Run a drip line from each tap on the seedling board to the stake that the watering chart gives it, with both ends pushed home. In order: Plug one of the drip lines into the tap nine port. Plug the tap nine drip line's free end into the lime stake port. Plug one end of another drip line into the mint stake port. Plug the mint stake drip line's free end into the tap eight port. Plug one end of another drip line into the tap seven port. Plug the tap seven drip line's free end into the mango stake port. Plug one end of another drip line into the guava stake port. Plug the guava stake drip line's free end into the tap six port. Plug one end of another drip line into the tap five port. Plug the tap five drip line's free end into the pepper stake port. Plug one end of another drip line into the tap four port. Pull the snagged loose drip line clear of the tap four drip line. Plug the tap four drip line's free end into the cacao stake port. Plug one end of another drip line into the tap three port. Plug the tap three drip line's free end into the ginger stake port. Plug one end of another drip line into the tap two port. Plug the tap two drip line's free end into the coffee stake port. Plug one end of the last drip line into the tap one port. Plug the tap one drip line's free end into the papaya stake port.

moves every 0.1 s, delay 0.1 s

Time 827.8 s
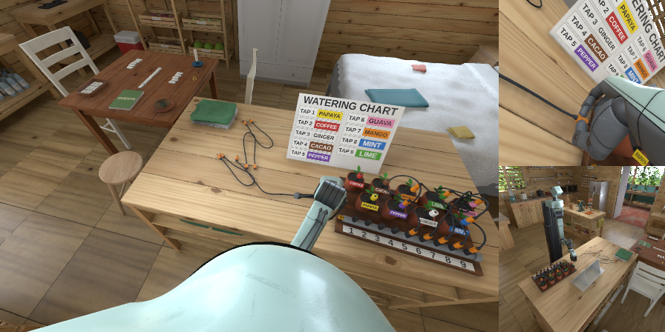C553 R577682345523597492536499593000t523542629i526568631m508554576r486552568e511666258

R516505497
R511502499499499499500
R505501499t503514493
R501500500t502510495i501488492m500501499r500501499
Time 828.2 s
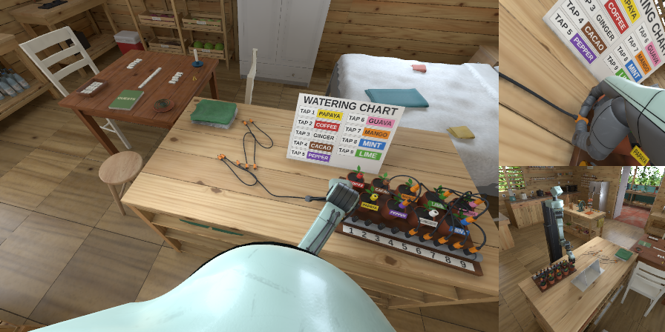C553 R584684344523597491534501594000t523542629i526568631m508554576r486552568e514665259

Rt501506497i500491494
hold
Rt501507497i501492495
Rr500499500
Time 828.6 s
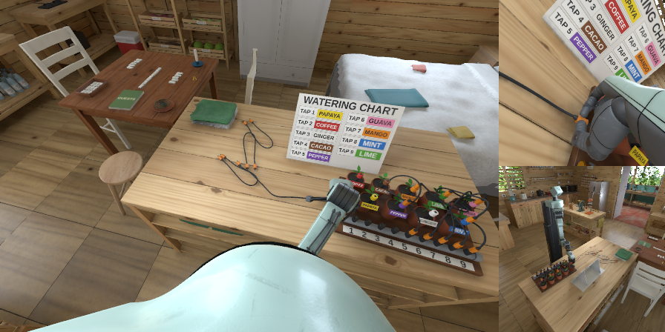C553 R585684344523597491534501594001t523541629i524568631m508555575r486553567e514665259

hold
Rt501507498i501493496
R500500499500500501500t501506498i501494496
R501501500t501505498
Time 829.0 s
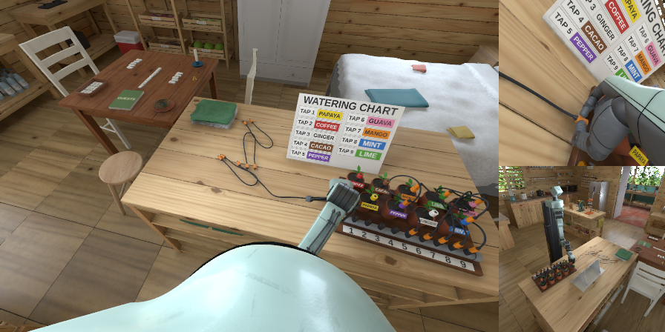C553 R585684344523597491534501594001t523541629i525568631m508555575r486552567e514665259

R502501500501499502500i501494497
R502501500501498503500i501495497
R502502500501498503500t500505498
R502502500501498503500m500499501
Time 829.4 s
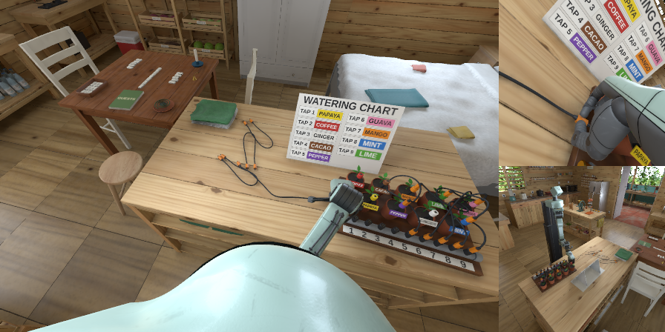C553 R585685344521598492533501594001t524541629i525568631m508555575r486552567e515665260

R502502500501498504500r500500501
R502502500501498504500
R502502500501498503500
R502503500501499502500t500504498
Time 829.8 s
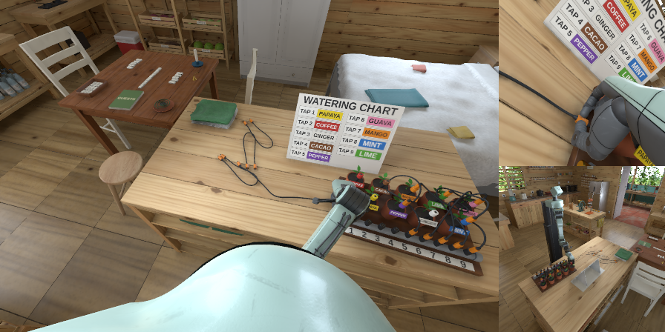C553 R586686344515599494530501595000t523541629i525568631m508554576r486552568e517664260

R502503499t500505498
R501503499t500506498i501494497
Rt500507497i501493496
R501503499t500508497i502492496
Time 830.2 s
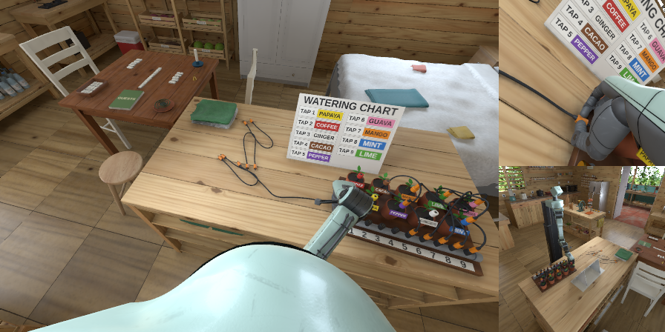C553 R586687344514599495529500596000t524541629i525567630m508554576r486552568e518664260

Rt500509496
Ri502491495
hold
hold
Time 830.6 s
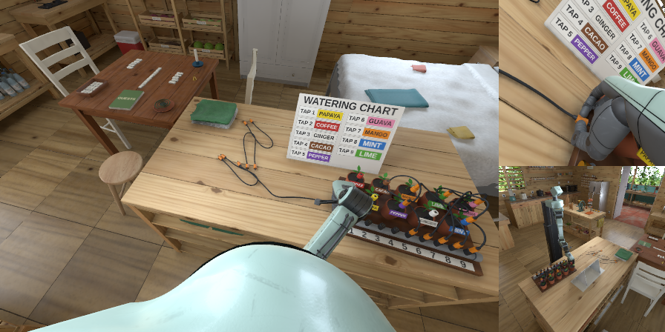C553 R586687344514599495529500596000t524541629i525568630m508554576r486552568e518664260

hold
hold
hold
hold
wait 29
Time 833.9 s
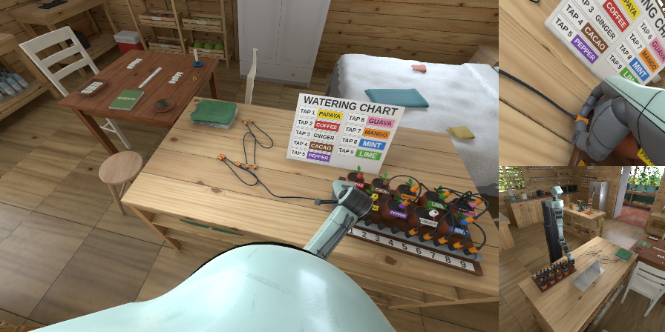C553 R586687344514599495529500596000t524541629i525568630m508554576r486552568e518664260

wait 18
Rt499509496
hold
hold
hold
hold
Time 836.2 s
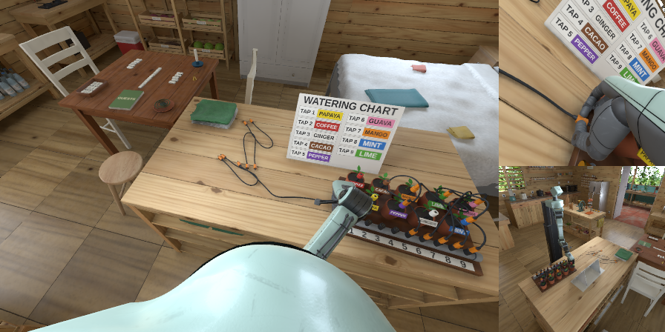C553 R586687344514599495529500596000t523541629i525568630m508554576r486552568e518664260

hold
R500500500
hold
hold
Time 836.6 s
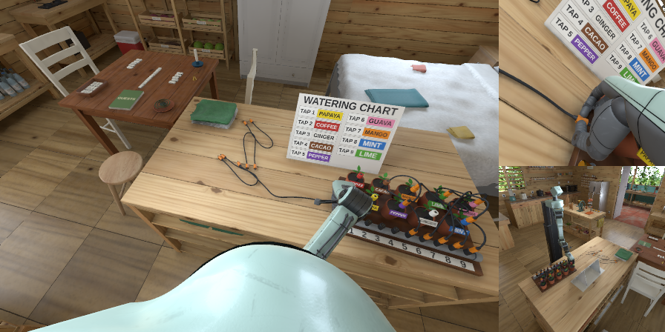C553 R586687344514599495529501596000t523542629i525568630m508554576r486552568e517664260

hold
R500500500
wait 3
Rt500508497i501491496
R500501500t500503499i501496498
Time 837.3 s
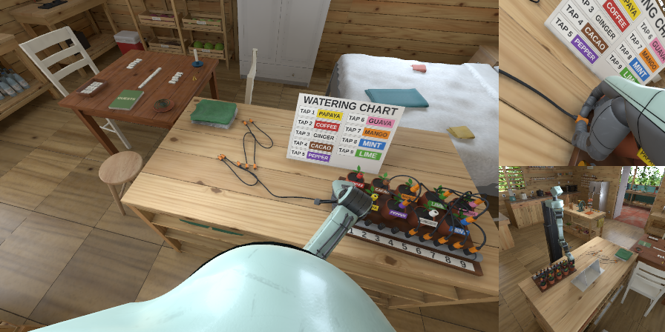C553 R586687344514599495529501596000t523542629i525568630m508554576r486552568e517664260

R501502499t500499500i501500500
Ri500501500
R501502499t500499500
Rt500499500i500501500
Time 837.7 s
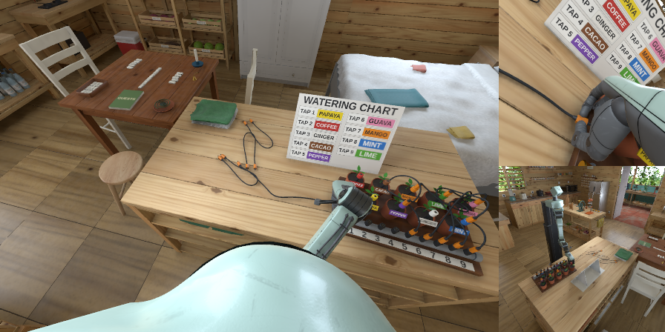C553 R586687344514599495529501596001t523540629i526568631m508554576r486552568e517664260

Rt500498500i500502500
Rt500494501i499507500m500499502r500499502
Rt499491500i498511499m500499507r500498506
Rt499494500r500499506
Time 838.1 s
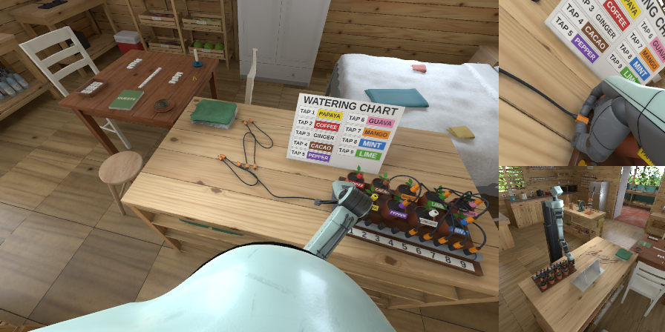C553 R586687344514599495529501596006t523538629i525572631m508553576r487551568e517664260

Rt499499500i499503500m500500507r500499507
Rt500502500i500499501m500500507r500499506
R500499500t500502500
Ri500499500m500500504r500499503
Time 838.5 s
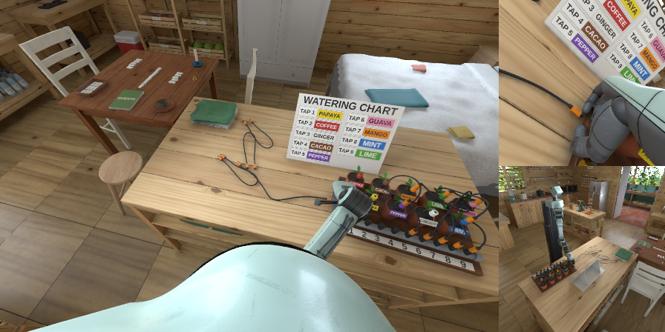C553 R586687344514599495529501596013t522533629i523579630m508552586r487549577e517664260

R500499501
hold
R500500500
hold
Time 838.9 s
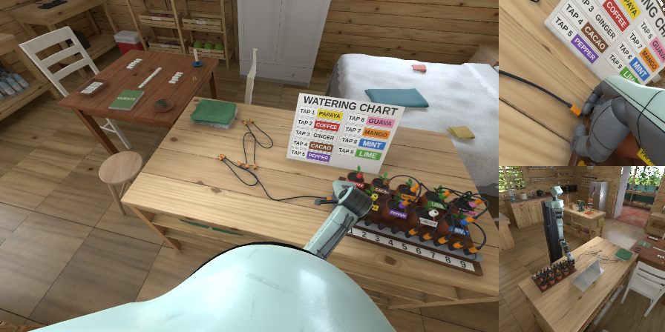C553 R586687344514599495529501596012t522534629i523578631m508552590r487548580e517664260

hold
R500499500499500499500
R499498500499500497500
R499497500499500495500
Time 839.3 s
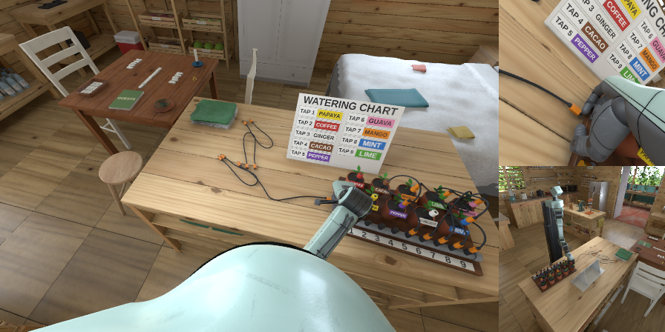C553 R586687344514599495529501596012t522534629i523578631m508552590r487548580e517664260

R499497500499500493500
R498496501498501491500
R497496501497501490500
R498498501497501489500
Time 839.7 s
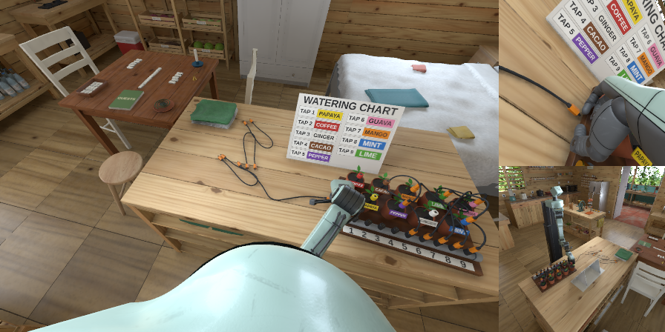C553 R586685344524597492530500595012t522534629i523578631m508552590r487548580e515665259

R498500500498501489500
R498500500498501489500
R497500500497501489500
R498501500497501489500
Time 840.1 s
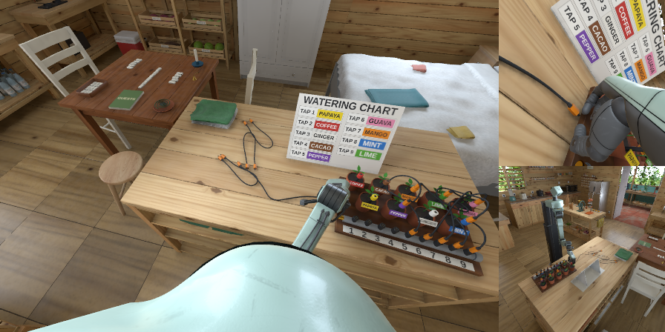C553 R586685344540591488531499595012t522534629i523578631m508552590r487548580e510666256

R498502499498501489500
R498501499498500491500
R498500500498500492500
R499501500499501494500
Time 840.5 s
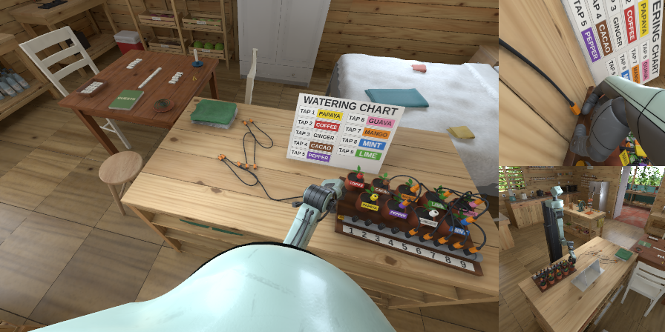C553 R585684344553583484532498595012t522534629i523578631m508552590r487548580e507667253

R499501500499500496500
hold
R500500500500500499500
hold
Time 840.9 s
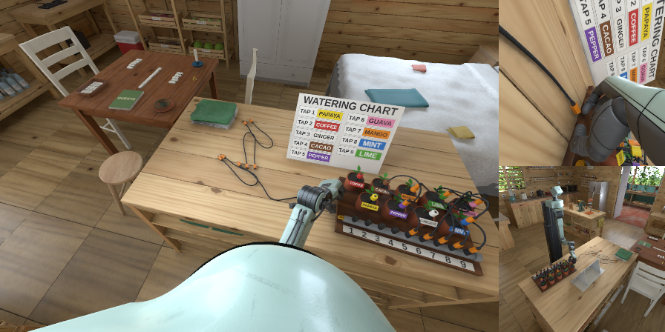C553 R585685343559579482532497595012t522534629i523578631m508552590r487548580e505667252

hold
hold
R499499501500500501500
R499498502501500502500
R498497504501499504500
